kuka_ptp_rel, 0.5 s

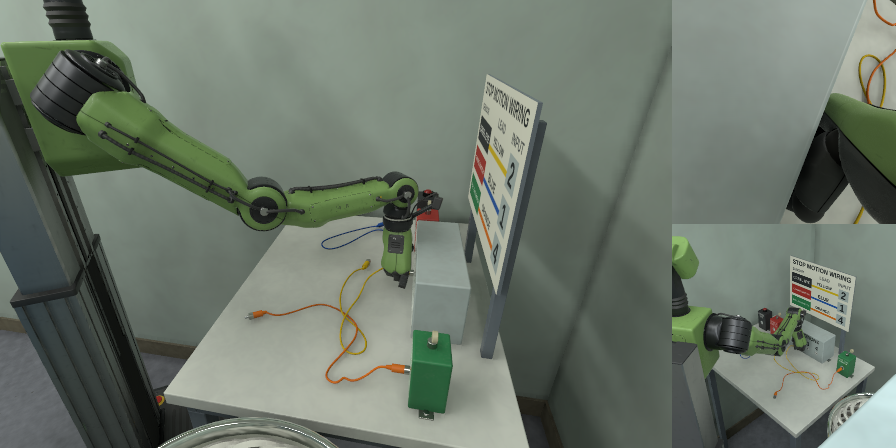R joints 45 9 49 -96 122, 639 -262 900, 36 38 -85, -52 -68 -52, 2, tips 15 35 106, 18 57 108, 6 45 63, -10 43 56. Torso joints 794. Base. Camera 237 -893 1406, 30 84 -45, 94 -35 -2

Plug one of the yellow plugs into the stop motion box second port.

PTP_REL {A1 -0.74, A2 -0.02, A3 1.48, A4 -0.72, A5 0.10}
GRIP(0.0)
